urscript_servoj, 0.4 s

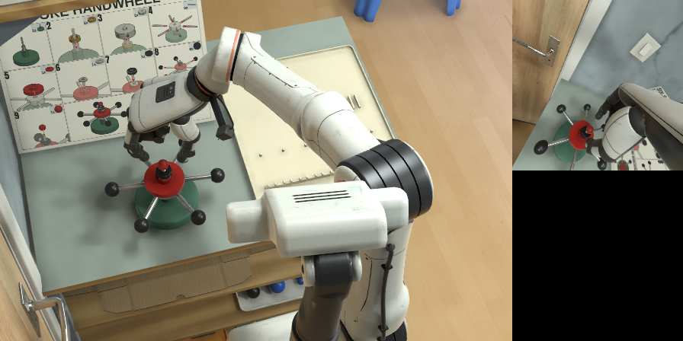R joints -11 0 116 26 60 -101, 500 219 1074, 0 0 -100, 31 95 1, 30, tips 21 30 176, 21 102 178, 9 62 105, -14 57 94, -30 56 84. Torso joints 540. Base. Camera -352 344 2333, 51 -19 -84, -30 -95 3
servoj([-0.1976, 0.0039, 2.0323, 0.4601, 1.0504, -1.7603])
rq_move(199)
set_thumb([0.021, 0.030, 0.176])
set_index([0.021, 0.102, 0.178])
set_middle([0.009, 0.062, 0.105])
set_ring([-0.014, 0.057, 0.094])
set_little([-0.030, 0.056, 0.084])
set_torso([0.540])
set_base([0.000, 0.000, 0.0000])

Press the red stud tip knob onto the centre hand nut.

servoj([-0.1187, -0.1788, 2.0464, 0.3229, 1.2712, -1.7729])
set_thumb([0.021, 0.031, 0.176])
set_index([0.021, 0.101, 0.178])
set_base([0.000, 0.000, 0.0005])
